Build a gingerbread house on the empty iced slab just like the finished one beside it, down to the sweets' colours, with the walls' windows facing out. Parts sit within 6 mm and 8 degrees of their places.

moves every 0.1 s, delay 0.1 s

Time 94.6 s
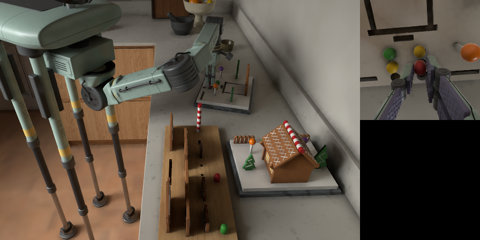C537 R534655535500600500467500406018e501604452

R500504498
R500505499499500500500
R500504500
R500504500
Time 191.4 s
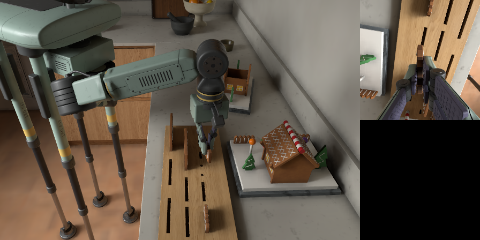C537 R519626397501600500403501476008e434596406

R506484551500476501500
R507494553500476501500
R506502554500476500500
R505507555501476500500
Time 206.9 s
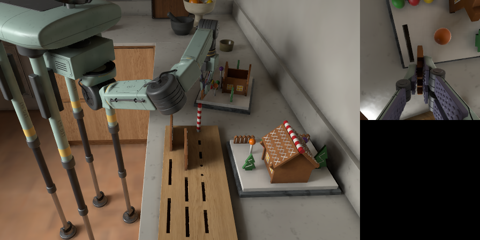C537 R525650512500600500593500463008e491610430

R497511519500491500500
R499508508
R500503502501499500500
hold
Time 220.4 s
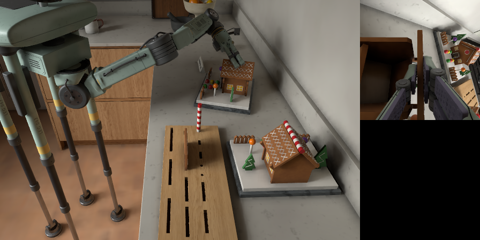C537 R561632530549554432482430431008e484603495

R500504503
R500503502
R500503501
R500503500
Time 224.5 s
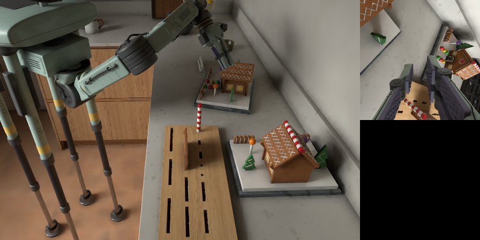C537 R541619498547576456544436436021e467590449

R473506448502485516500
R475506449501485516500
R476506449501484516500
R476506449501484515500
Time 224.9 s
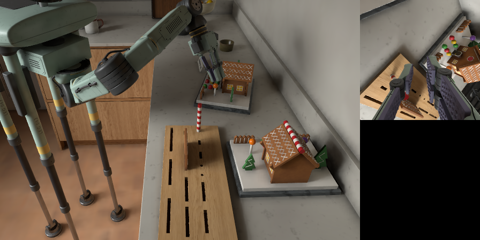C537 R531621477538586468570450449021e454595429

R475507449501485515500
R474507450501485515500e470511475
R473508450501484515500e467505479
R472510451500484515500e468504482
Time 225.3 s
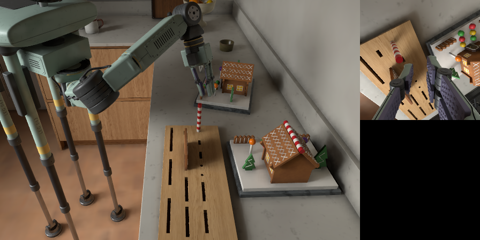C537 R521623456526594476588467466021e442601416

R474515452500485515500e467501486
R476520453501485515500e474504488
R480526459501485514500e478503491
R484529468501487512500e483502494
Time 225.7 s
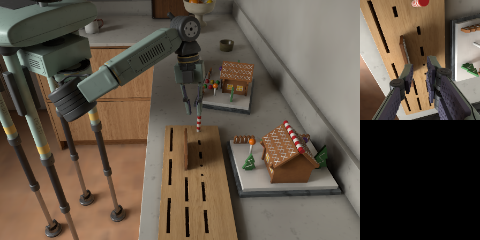C537 R510629435510598481598487488021e429603409

R489529480500492509500
R495523491500496504500
R499514498
hold
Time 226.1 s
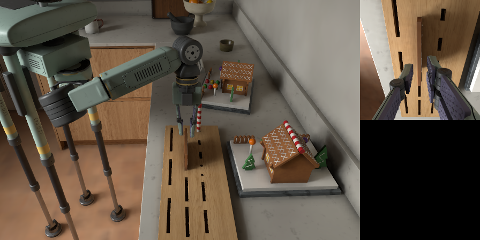C537 R505641426500599483600500501021e424606406

hold
hold
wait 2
R500501500
R500502500
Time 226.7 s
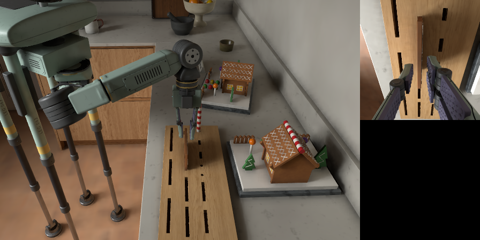C537 R505642426500599483600500501021e424606406

R500502500
hold
hold
R500509500
R500518500
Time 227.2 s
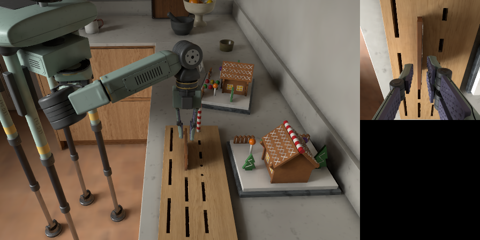C537 R505642426500599483600500501021e424606406

R500520500
R500515500
R500510500
R500506500
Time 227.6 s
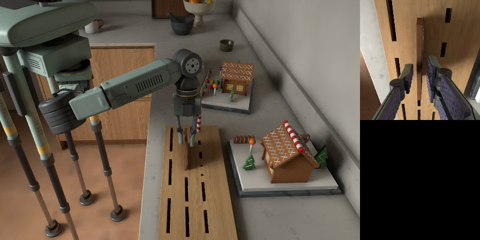C537 R505649426500599483600500501021e423610405

R500503500
hold
hold
R500500500500500500487
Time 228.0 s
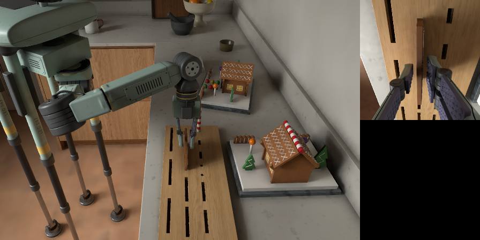C537 R505651426500599483600500501021e423610404

hold
hold
hold
hold
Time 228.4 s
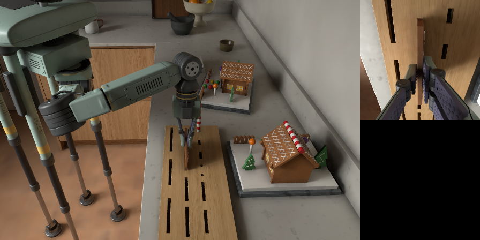C537 R505651426500599483600500501008e423610404

hold
R500490499
R500478499
R501463502
R502453505500499500500
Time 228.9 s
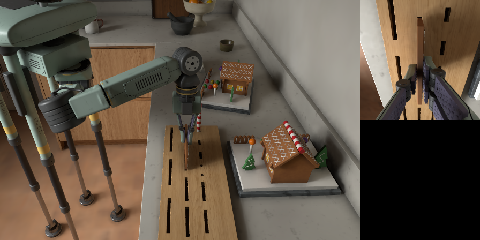C537 R505645426500599483600500501008e423608405

R505448511501495498500
R508449517502491496500
R512453525503488495500
R516460532504487495500
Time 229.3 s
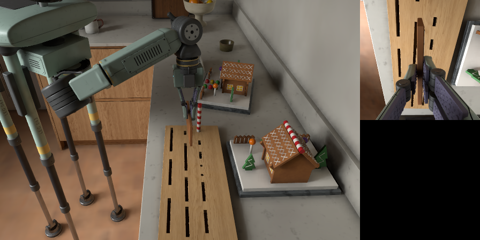C537 R508624431505599486599496510008e426600410

R520469537504487495500
R523476542504486495500
R524483545504486494500
R524488547505486494500
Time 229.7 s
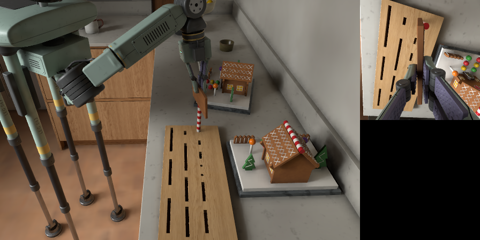C537 R516611448514599494595488529008e435595416

R525493548505486494500
R525495549505486494500
R526497550505487494500
R525497551504487494500
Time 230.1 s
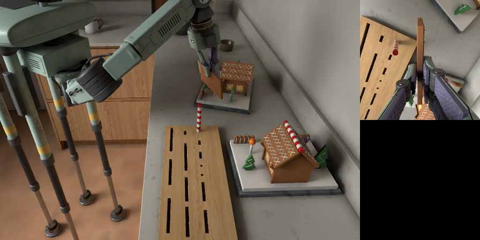C537 R526608468523597504586478546008e446595422

R525498550504486494500
R525498548505486494500
R526499549505486493500
R526500550505487493500
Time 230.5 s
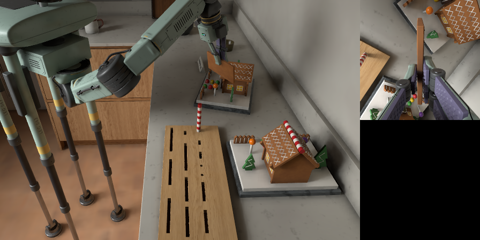C537 R537607489528595515573468560008e457596431

R525500551505486494500
R525499550505486494500
R525499549505486493500
R524500548505487493500
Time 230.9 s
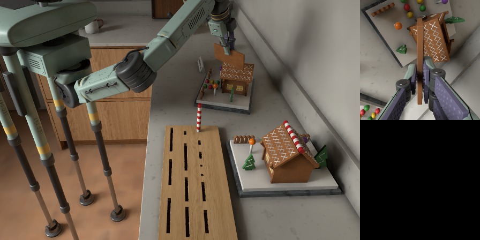C537 R547607510532591528557458571008e468598441

R525503548505487494500
R527507548504486494500
R527515546504486494500
R523522539505487494500
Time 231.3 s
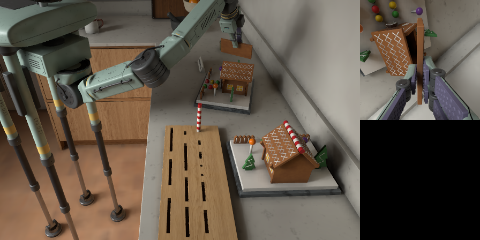C537 R557609531532586540538450578008e477602455

R517531527505489494500
R511537513504491495500
R505534502502494496500
R500525496501497498500
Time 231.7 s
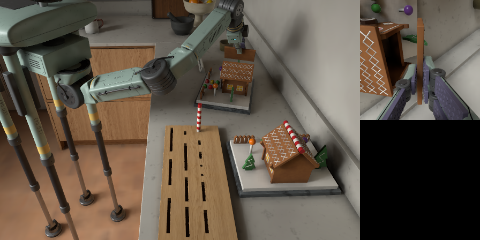C537 R563622541530581549522444579008e483611459

R498513496
hold
hold
hold
R500501499
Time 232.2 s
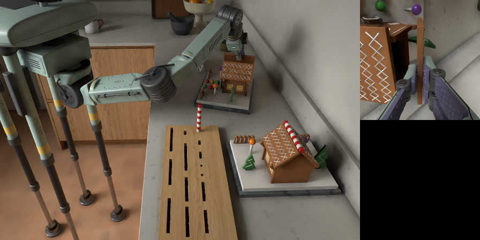C537 R563627540531581550521443579008e483616455

R501503497
R501504496
R500504495
R499504495
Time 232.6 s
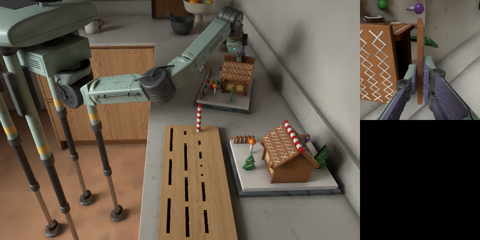C537 R563628539531581550521443579008e483617454

R500504496
R500503498
R500503500
R499503501
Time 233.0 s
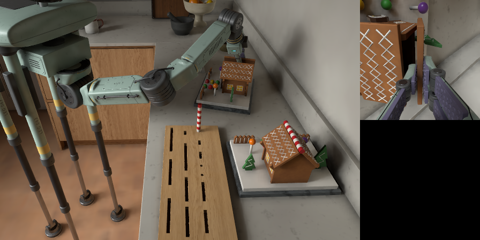C537 R563630538531581550521443579008e483618453

hold
hold
R501500499500500500505
hold
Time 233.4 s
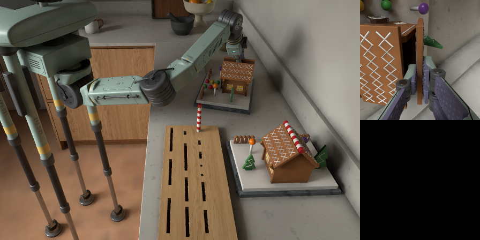C537 R563630538531581550521443579008e483618452

R500500500
hold
hold
R500497498
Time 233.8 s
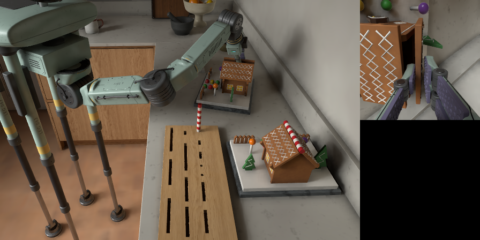C537 R563630538531581550521443579013e483618453

R499493495
R498489492
R497489492
R498487491
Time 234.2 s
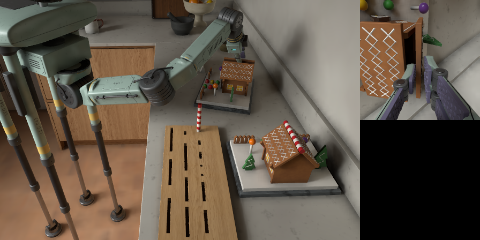C537 R563627536531581550521443579013e482617452

R498485490
R498487491
hold
R500499499
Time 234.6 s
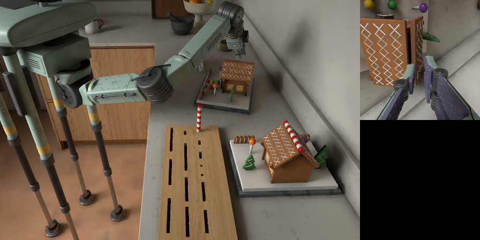C537 R562622532531581550521443579013e481614451

hold
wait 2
R499501497501500501500
R497502492502501502500
R495503485504503504500e493501485
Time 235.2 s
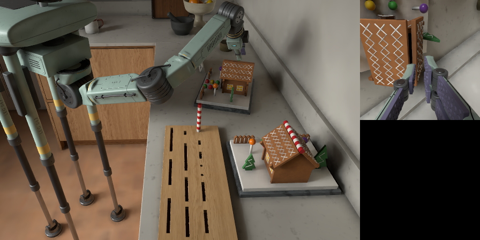C537 R561622531530581551521442579013e481614450

R492505480506504506500e489500479
R489505475507504507500e485500474
R486507471508505509500e482500471
R483507466510507511500e477500467
